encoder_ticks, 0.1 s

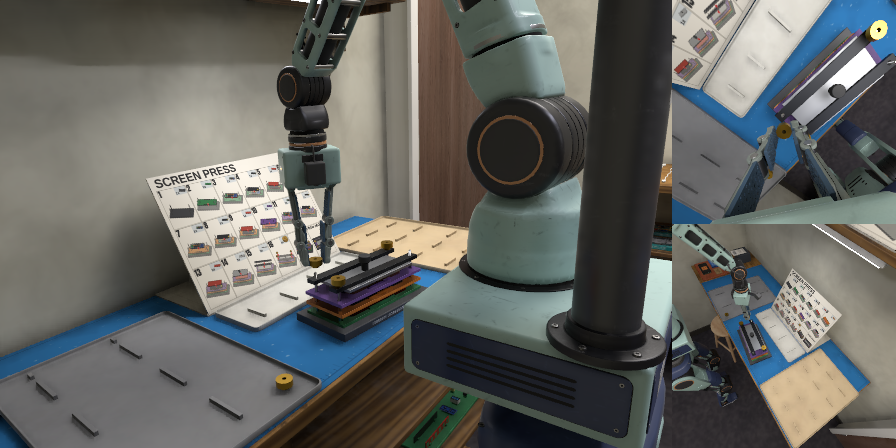R joints 6 17 -2 126 1 37 -152, 405 -49 146, 0 1 -100, -59 -81 0, 25. Torso joints 429. Base. Camera -140 562 430, 60 -75 -28, -79 -62 -5
2119,2246,2031,3479,2062,2467,313,25,429,0,0,2048

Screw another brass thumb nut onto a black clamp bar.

2117,2256,2030,3483,2060,2451,316,0,429,0,0,2048
